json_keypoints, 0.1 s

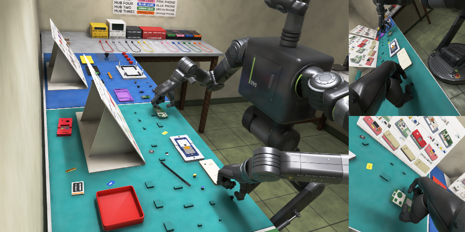R 341 -300 32, 0 1 -100, 100 0 0, 20, tips 17 22 106, 17 70 107, 6 45 64, -10 43 57, -22 41 52. L 322 266 26, 0 0 -100, 0 100 0, 8, tips 17 -31 107, 18 -63 108, 6 -44 74, -10 -40 66, -21 -39 59. Base. Camera 815 792 634, -39 -79 -47, -92 38 12
{"right": {"points": [340.9, -300.9, 152.4, 321.0, -299.9, 32.4, 361.4, -299.8, 32.5], "thumb": [16.8, 22.2, 105.5], "index": [17.3, 70.4, 106.7], "middle": [6.2, 44.8, 64.3], "ring": [-10.0, 42.7, 57.1], "little": [-21.9, 41.0, 51.9]}, "left": {"points": [321.3, 266.4, 146.1, 321.5, 280.3, 26.0, 321.5, 252.4, 26.1], "thumb": [17.2, -30.5, 106.6], "index": [17.9, -63.4, 107.6], "middle": [6.2, -43.5, 74.2], "ring": [-9.8, -40.1, 66.0], "little": [-21.4, -38.9, 59.4]}, "base": [0.0, 0.0, 0.000]}

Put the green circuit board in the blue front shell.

{"right": {"points": [340.8, -264.9, 157.1, 323.7, -261.8, 37.0, 360.2, -262.6, 37.3], "thumb": [16.8, 25.2, 105.5], "index": [17.1, 67.8, 107.0], "middle": [6.2, 44.8, 64.2], "ring": [-10.1, 42.9, 57.1], "little": [-21.6, 41.0, 51.8]}, "left": {"points": [321.4, 266.6, 146.0, 321.6, 280.2, 26.0, 321.5, 252.6, 26.0], "thumb": [17.3, -30.6, 106.6], "index": [17.5, -63.3, 107.5], "middle": [6.1, -43.6, 74.5], "ring": [-9.9, -40.1, 66.1], "little": [-21.2, -38.9, 59.5]}}
